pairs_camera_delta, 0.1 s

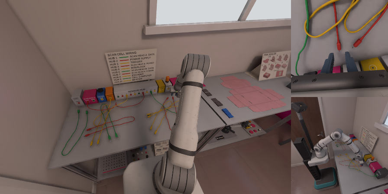R 270 -23 985, 1 43 90, -100 -2 2, 28. Base. Camera 727, 0 -72 -70

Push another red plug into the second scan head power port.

position x=+1 y=+14 z=+14 rotation rx=-0.5 ry=-0.3 rz=-0.2
